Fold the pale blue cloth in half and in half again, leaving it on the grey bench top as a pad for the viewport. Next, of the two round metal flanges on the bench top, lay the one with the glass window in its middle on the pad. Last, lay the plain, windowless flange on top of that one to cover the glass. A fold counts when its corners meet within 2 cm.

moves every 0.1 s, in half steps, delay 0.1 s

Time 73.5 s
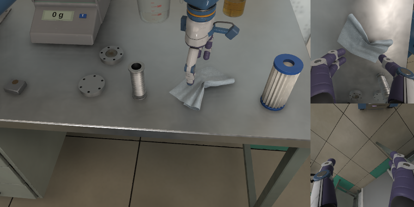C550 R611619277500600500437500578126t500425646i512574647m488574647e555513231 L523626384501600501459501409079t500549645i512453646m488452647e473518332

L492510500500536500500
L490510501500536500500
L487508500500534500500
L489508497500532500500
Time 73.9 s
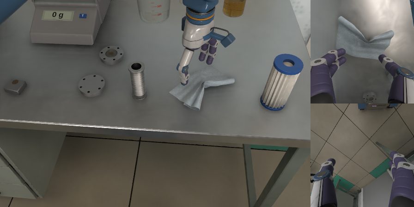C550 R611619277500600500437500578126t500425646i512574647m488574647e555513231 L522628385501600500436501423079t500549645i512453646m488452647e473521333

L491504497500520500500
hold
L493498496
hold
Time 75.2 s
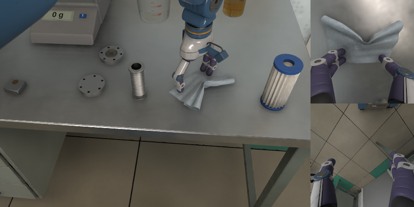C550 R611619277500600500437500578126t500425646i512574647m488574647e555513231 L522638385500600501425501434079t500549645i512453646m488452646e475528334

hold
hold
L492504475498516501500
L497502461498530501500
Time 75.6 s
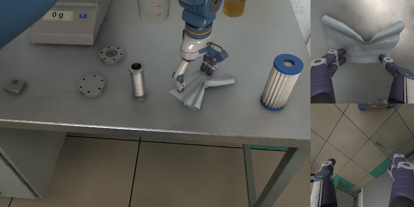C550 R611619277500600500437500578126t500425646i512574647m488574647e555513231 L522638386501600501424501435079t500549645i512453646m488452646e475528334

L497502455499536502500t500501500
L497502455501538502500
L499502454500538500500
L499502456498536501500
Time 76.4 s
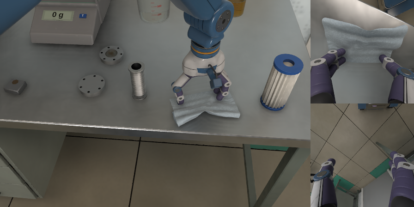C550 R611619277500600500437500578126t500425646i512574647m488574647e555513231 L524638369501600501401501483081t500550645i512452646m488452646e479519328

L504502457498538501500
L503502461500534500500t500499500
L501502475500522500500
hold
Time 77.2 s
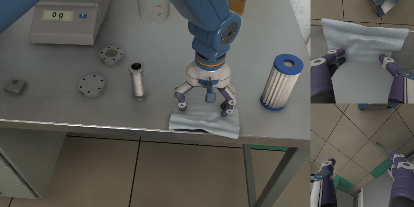C550 R611619277500600500437500578126t500425646i512574647m488574647e555513231 L526638361501600500401501510081t500549645i512452646m488452646e482516323

L495502483
L496504478
L496504478
L494504479t500499500
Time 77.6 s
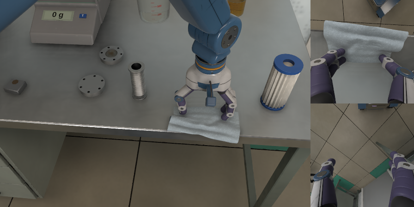C550 R611619277500600500437500578126t500425646i512574647m488574647e555513231 L525638358501600500401501510080t500549646i512452646m488452647e482514322

L494504481
L496504487
L496504493
hold
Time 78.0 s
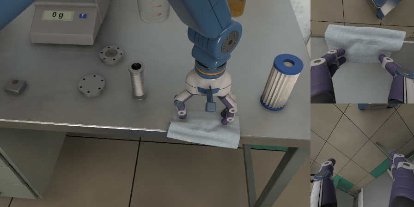C550 R611619277500600500437500578126t500425646i512574647m488574647e555513231 L525638355501600500401501510080t500549646i512452646m488452647e483513320

Lm500501500
L497504497
L495504489
L494504481
L495504476t500500499
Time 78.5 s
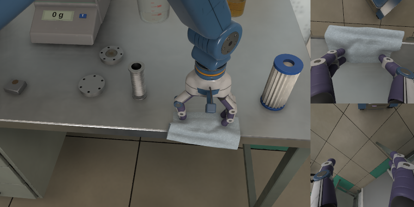C550 R611619277500600500437500578126t500425646i512574647m488574647e555513231 L525638353501600500401501510080t500549646i512452646m488452647e483513320

L496504478
L495504485
hold
Lm500500499
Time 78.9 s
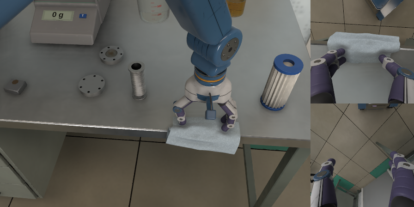C550 R611619276500600500437500578126t500425646i512574647m488574647e555513231 L525638350502600500401502510080t500549645i512452646m488452647e484511318

Lt500500501
hold
Li500501501m500500501
hold
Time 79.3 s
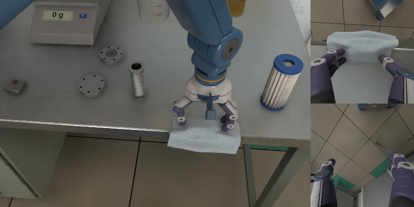C550 R611619277500600500437500578126t500425646i512574647m488574647e555513231 L525638350501600500401501510080t500549645i512452646m488452646e484511318

hold
Lt500501500i500501500
hold
hold
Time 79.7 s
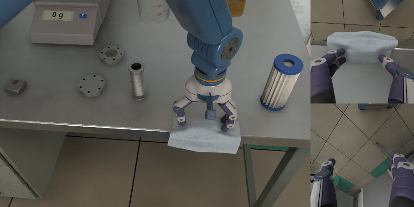C550 R611619277500600500437500578126t500425646i512574647m488574647e555513231 L525638350501600500401501510080t500549646i512452647m488452647e484511318

hold
L497504489
L494504481m500499500
L495504485
hold
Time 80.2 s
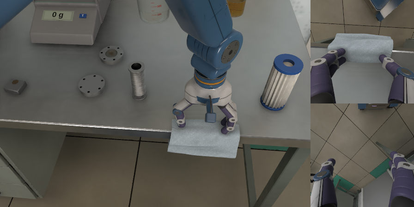C550 R611619277500600500437500578126t500425646i512574647m488574647e555513231 L524638348501600500401501510080t500550645i512452647m488452647e485511317

hold
hold
Lt500499500
hold
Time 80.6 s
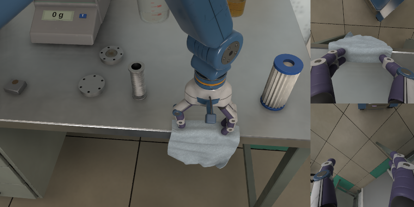C550 R611619277500600500437500578126t500425646i512574647m488574647e555513231 L524638348501600500401501510081t500550645i512452647m488452646e485510317

hold
hold
hold
Li500499500m500501500
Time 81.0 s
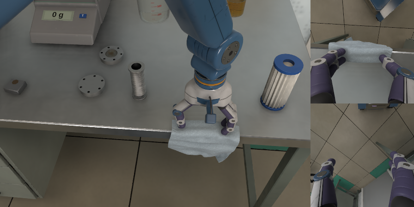C550 R611619277500600500437500578126t500425646i512574647m488574647e555513231 L524638348501600500401501510081t500550645i512452647m488452646e485510317

hold
hold
Lt500498501
hold
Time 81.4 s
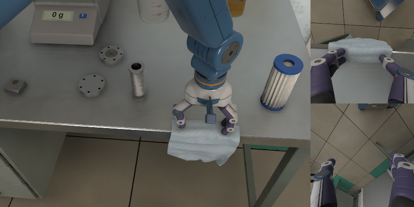C550 R611619277500600500437500578126t500425646i512574647m488574647e555513231 L524638348501600500401501510081t500550645i512452647m488452646e485510317

hold
hold
Lm500501501
Lt500498500
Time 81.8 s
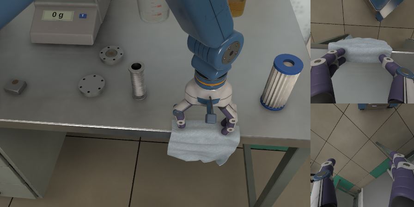C550 R611619277500600500437500578126t500425646i512574647m488574647e555513231 L524638348501600500401501510080t500549646i512452647m488452646e485510316

hold
hold
hold
Lm500501500
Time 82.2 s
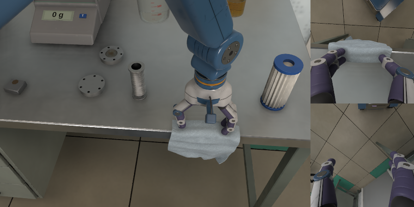C550 R611619277500600500437500578126t500425646i512574647m488574647e555513231 L524638348501600500401501510080t500549646i512452647m488452647e485510317

Lt500499499
hold
hold
hold
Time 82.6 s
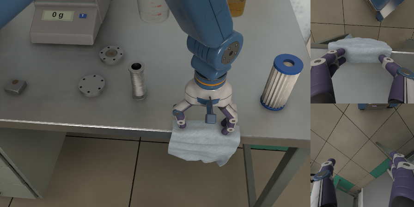C550 R611619277500600500437500578126t500425646i512574647m488574647e555513231 L524638348501600500401501510079t500548645i512452647m488452647e485510317

hold
Li500501500
hold
Lt500500501
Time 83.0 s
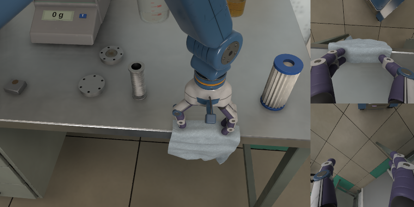C550 R611619277500600500437500578126t500425646i512574647m488574647e555513231 L524638348501600500401501510079t500548645i512452647m488452647e485510317

hold
hold
Lt500501500
Lt500501500
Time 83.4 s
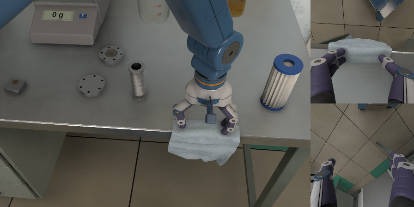C550 R611619277500600500437500578126t500425646i512574647m488574647e555513231 L524638348501600500401501510079t500548646i512452647m488452647e485510317

hold
hold
Li500499500
Li500499500
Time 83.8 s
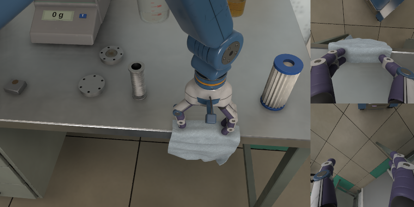C550 R611619277500600500437500578126t500425646i512574647m488574647e555513231 L524638348501600500401501510080t500549645i512452647m488452647e485510317

Li500499500
Li500500501
Li500501500
Li500501500
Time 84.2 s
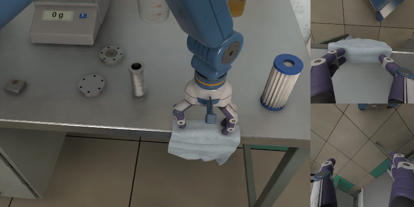C550 R611619277500600500437500578126t500425646i512574647m488574647e555513231 L524638348501600500401501510080t500549645i512452647m488452647e485510317

hold
L498504507
L500504521
L500504534
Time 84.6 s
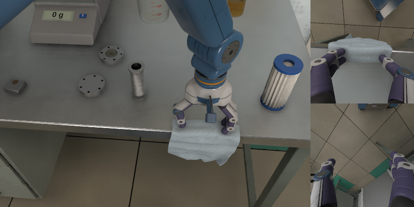C550 R611619276500600500437500578126t500425646i512574647m488574647e555513231 L524638349501600500401501510080t500549645i512452647m488452647e485511317

L499504538
L501504537
L500504535
L501502537
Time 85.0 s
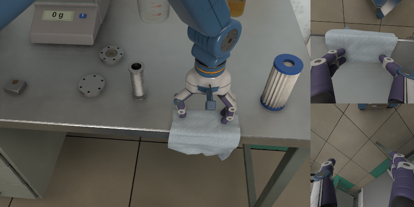C550 R611619277500600500437500578126t500425646i512574647m488574647e555513231 L525638356501600500401501510080t500550645i512452647m488452647e483514321

L499502538t500500501
L498502528
hold
Lt500499500
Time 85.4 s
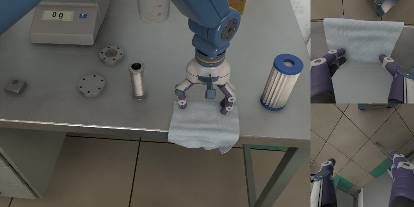C550 R611619277500600500437500578126t500425646i512574647m488574647e555513231 L526638363501600500401501510081t500550646i512452647m488452647e481517324

hold
L496504501
hold
Lm500500501
Lt500499500
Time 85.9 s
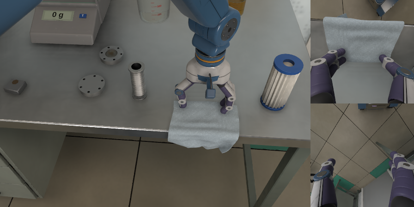C550 R611619276500600500437500578126t500425646i512574647m488574647e555513231 L526638363501600500401501510080t500550646i512452647m488452647e481517325

hold
L496504507t500498500
L497504518
L497504526m500500499
L498504528
L497502526
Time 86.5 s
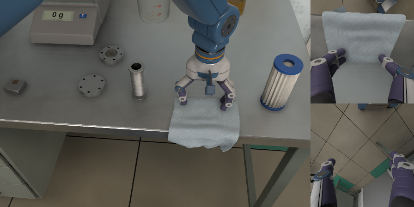C550 R611619276500600500437500578126t500425646i512574647m488574647e555513231 L526638366501600500401501510079t500549646i512452647m488452647e480519326

L496502526
L495502518
Lm500500501
L496502501t500500499
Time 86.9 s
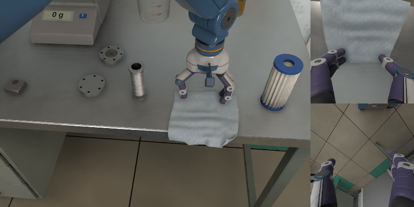C550 R611619277500600500437500578126t500425646i512574647m488574647e555513231 L527638371501600500401501510079t500548646i512452647m488452646e480522328

hold
hold
Lt500501500
Lt500501501
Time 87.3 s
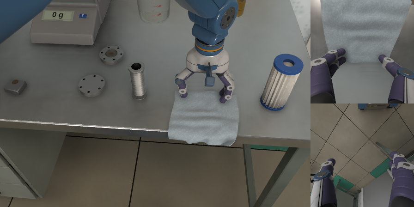C550 R611619277500600500437500578126t500425646i512574647m488574647e555513231 L527638371501600500401501510079t500548645i512452647m488452647e480522328

hold
hold
L497502511
L496502522
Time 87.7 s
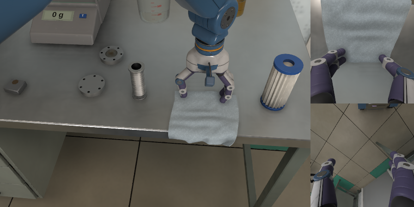C550 R611619276500600500437500578126t500425646i512574647m488574647e555513231 L527638371501600500401501510080t500549645i512452647m488452647e480522328

L496502528
L494504527499498502500
L492506521
L488508516499500502500
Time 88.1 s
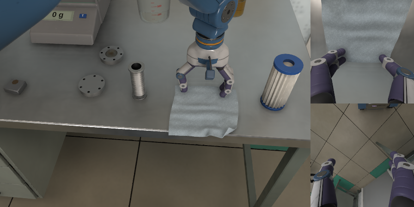C550 R611619277500600500437500578126t500425646i512574647m488574647e555513231 L527638377501600500401501510080t500550646i512452647m488452647e479526330

hold
L484510495t500499500
hold
Lm500501500
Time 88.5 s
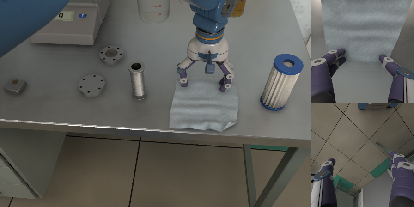C550 R611619276500600500437500578126t500425646i512574647m488574647e555513231 L528638381501600500401501511080t500549646i512452647m488451647e479529331

L486502488
L488470487
L491434484
L490426453500498500500
L485438415
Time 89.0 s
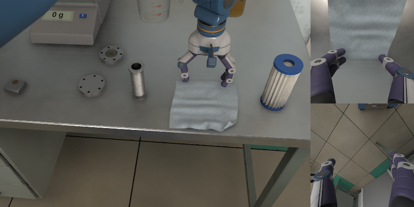C550 R611619277500600500437500578126t500425646i512574647m488574647e555513231 L528631381501600500401501511079t500549646i512452647m488452647e478523330

L485452396
L491460402
L493478437
L497492476
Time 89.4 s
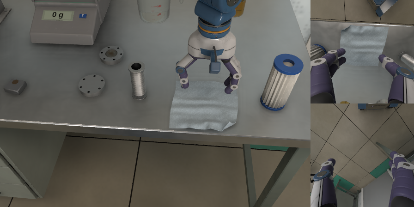C550 R611619276500600500437500578126t500425646i512574647m488574647e555513231 L526620362501600501401501510079t500549646i512452647m488452647e477504321

hold
hold
hold
hold
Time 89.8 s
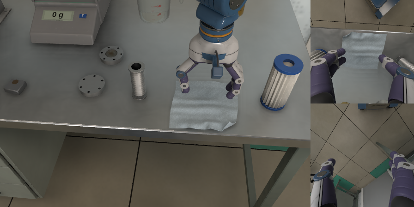C550 R611619277500600500437500578126t500425646i512574647m488574647e555513231 L526620359501600500400501510079t500549646i512452647m488452647e477502319

L497496497
L497496497
hold
L497498497
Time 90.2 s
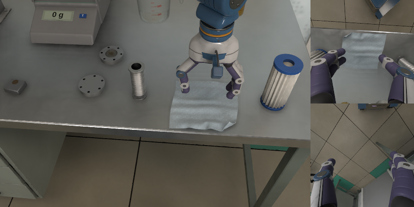C550 R611619277500600500437500578126t500425646i512574647m488574647e555513231 L526619359501600500400501510079t500549646i512452647m488452647e477502319

hold
hold
L491536492
L486570488
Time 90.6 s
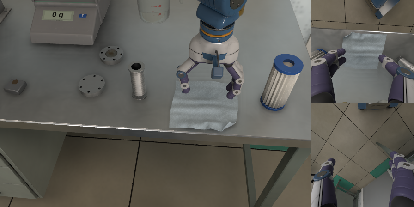C550 R611619277500600500437500578126t500425646i512574647m488574647e555513231 L526620359501600500400501510079t500549646i512452647m488452647e477502319

L488574487
L493558490
L498540488
L502526485
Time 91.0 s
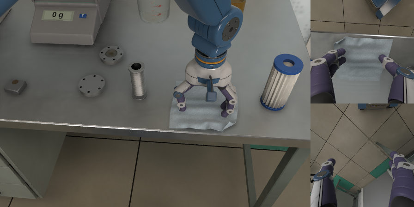C550 R611619277500600500437500578126t500425646i512574647m488574647e555513231 L525634357501600499400501510079t500549646i512452647m488452647e481510321

L509510483
L512502478
L514500477
L514500477
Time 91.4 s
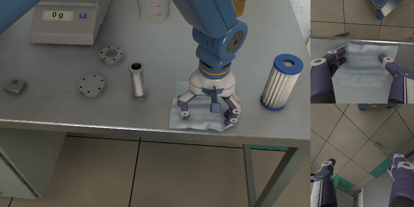C550 R611619277500600500437500578126t500425646i512574647m488574647e555513231 L527637353501600500400501510079t500549646i512452647m488452647e484513319

L511502480
L504504486
hold
L499502496m500499500
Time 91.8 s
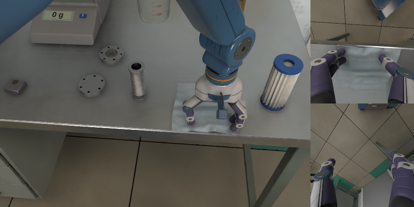C550 R611619277500600500437500578126t500425646i512574647m488574647e555513231 L530638350501600500400501510079t500549646i512452647m488453647e486513316

Li500499500
L497502497t500501500
L495498497t500495500i500506500m500506500
L496476501t500488500i500512500m500512500
L495452504500498500500i500512500m500512500
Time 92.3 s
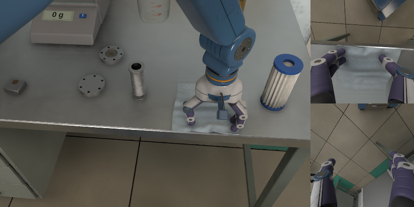C550 R611619277500600500437500578126t500425646i512574647m488574647e555513231 L530638350501600500400501510078t500548646i512453647m488453647e486513316

L495454506500484500500t500490500i500512500m500512500
L495474504500470500500t500496500i500504500m500504500
L496486507500464500500t500483496i500513498m500513498
L495492510500462500500t500497500i500502500m500502500
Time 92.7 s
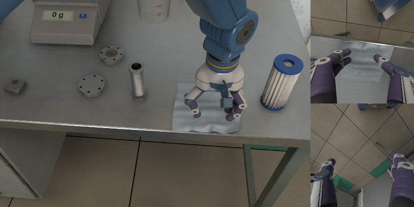C550 R611619277500600500437500578126t500425646i512574647m488574647e555513231 L529630351501600500400501499053t500536646i512466647m488466647e484508316

L495492510500462500500t500487497i500511498m500511498
L495492510500462500500t500504502i500498501m500498501
L493490511500462500500t500503501
L493492511502462499500i500496501m500496501
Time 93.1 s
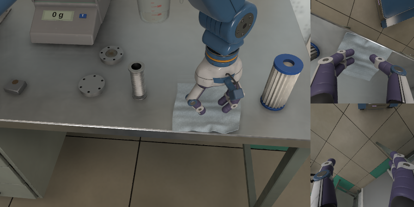C550 R611619277500600500437500578126t500425646i512574647m488574647e555513231 L529629354501600500404501471034t500525644i512474646m488474646e483508317

L495492510502462499500
L495492510500462500500
L495490510500462500500
L495490510502462499500
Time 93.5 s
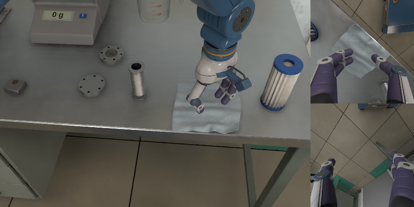C550 R611619277500600500437500578126t500425646i512574647m488574647e555513231 L528627357501600501416501445043t500531645i512470647m488470647e481507318

L493492511502460499500
L493492511500462500500
L495492512500462500500
L495492512500462500500
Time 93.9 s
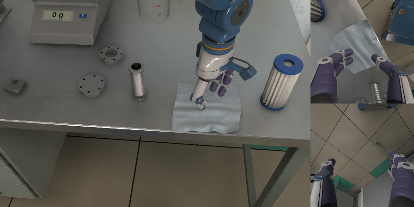C550 R611619277500600500437500578126t500425646i512574647m488574647e555513231 L528626359501600501435502424043t500531645i512470647m488470647e480507320

L493490511502462499500
L493490511502462499500
L495490510499462498500
L495492510499462498500
